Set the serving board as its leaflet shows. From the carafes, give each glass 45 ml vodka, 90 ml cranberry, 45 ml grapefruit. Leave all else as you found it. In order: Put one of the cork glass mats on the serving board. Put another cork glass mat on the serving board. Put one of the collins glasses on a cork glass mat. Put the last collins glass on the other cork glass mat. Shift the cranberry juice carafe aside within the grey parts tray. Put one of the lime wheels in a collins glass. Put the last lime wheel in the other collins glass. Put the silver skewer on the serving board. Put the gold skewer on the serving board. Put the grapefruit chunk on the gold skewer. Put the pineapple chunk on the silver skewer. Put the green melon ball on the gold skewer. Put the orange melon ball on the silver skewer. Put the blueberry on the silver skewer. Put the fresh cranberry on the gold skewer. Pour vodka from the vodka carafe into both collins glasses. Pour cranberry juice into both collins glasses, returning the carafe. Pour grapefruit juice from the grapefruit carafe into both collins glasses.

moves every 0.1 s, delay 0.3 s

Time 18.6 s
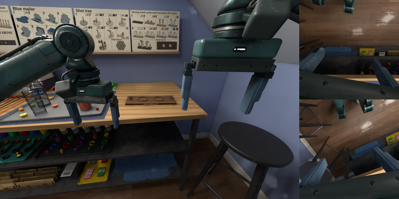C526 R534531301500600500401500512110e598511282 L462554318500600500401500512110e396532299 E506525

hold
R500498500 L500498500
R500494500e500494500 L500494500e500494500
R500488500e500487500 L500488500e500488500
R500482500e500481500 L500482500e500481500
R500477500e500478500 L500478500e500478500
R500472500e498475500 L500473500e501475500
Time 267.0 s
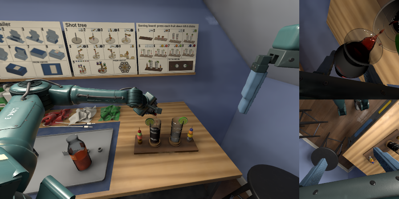C529 R557530286500600500410500544110e610510246 L504586382533566568437569464058e414539326 E526529

hold
hold
hold
hold
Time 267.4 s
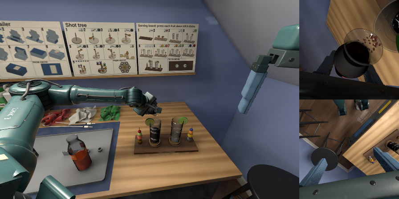C529 R557530286500600500410500544110e610510246 L504586382533566567438569463058e414539326 E526529

hold
hold
hold
L500497500504500502500
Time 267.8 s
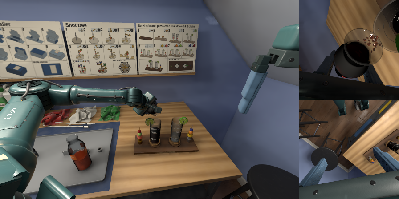C529 R557530286500600500410500544110e610510246 L504586381533566567438569463058e414539326 E526529

L500494500507500503500e503497501
L500494500507500502500e501496500
L500495500506500501500
L500497500
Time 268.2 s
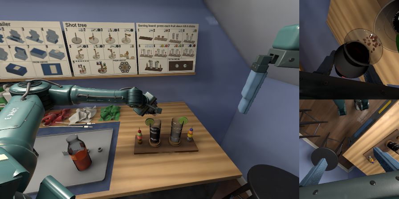C529 R557530286500600500410500544110e610510246 L504586382532564569436569466058e414539326 E526529

L500497500502500501500
hold
hold
hold
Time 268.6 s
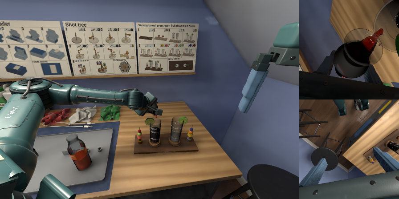C529 R557530286500600500410500544110e610509246 L505584382531560573435570470058e415538326 E526529

L500499499500500499500
hold
L500500500500500500500
hold
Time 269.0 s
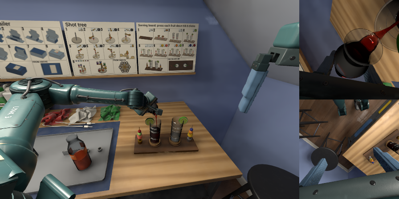C529 R557530286500600500410500544110e610509246 L505584382531560574435570470058e415538326 E526529

hold
hold
L500499499499500500500
L500502499496500499500
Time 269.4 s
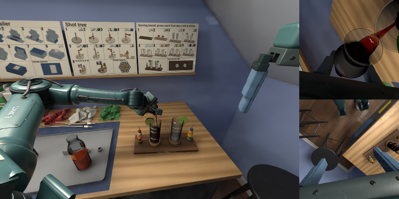C529 R557530286500600500410500544110e610509246 L505584382531560573435570470058e415538326 E526529

L500504500494500498500
L499504500494500498500
L499501500497500498500
L500499499499500499500
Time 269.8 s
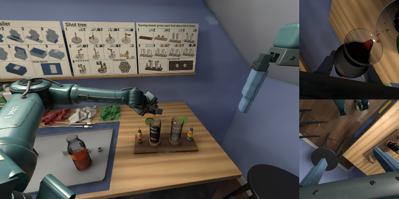C529 R557530286500600500410500544110e610509246 L505585382532563571436569467058e415538326 E526529

hold
hold
L500499500
hold
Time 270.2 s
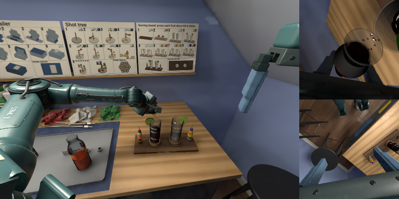C529 R557530286500600500410500544110e610509246 L504586382533566568437569464058e414538326 E526529

hold
hold
hold
hold
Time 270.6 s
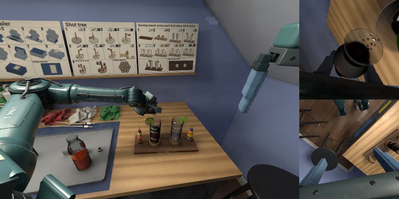C529 R557530286500600500410500544110e610509246 L505586382533566568437569464058e414538326 E526529

hold
hold
hold
L505499499498500499500
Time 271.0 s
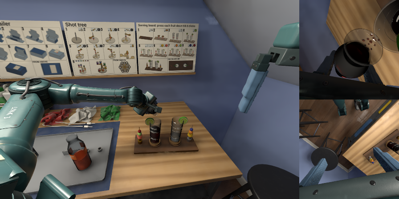C529 R557530286500600500410500544110e610509246 L505586382533566568437569464058e414538326 E526529

L511499498495500498500
L519498498494500498500
L525498499495500499500
L531498500
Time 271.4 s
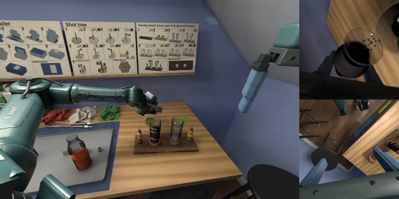C529 R557530286500600500410500544110e610509246 L506586381534567566438569462058e415538326 E526529

L534498501e530494511
L533499500e531496510
L529501499503500500500e529499508
L521502499504500501500e520500505
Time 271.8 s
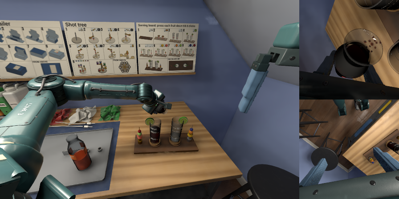C529 R557530286500600500410500544110e610509246 L517586381535571562439567458058e423537330 E526529

L514500500505501501500
L506496501507500502500
L501495501508500502500
L500493500509500503500
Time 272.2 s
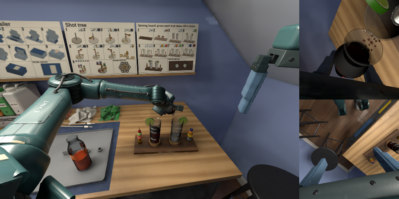C529 R557530286500600500410500544110e610510246 L528587381534569564438568460058e435536333 E526529

L500493500509500503500
L501492500508500502500
L500493500506500502500
L500495500505500502500
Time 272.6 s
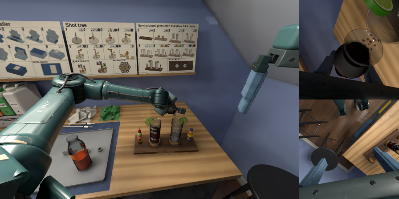C529 R557530286500600500410500544110e610510246 L529585382532562571436570468058e438536334 E526529

L500497500504500501500
L500497500
L499497499502500500500
L500497500502500501500
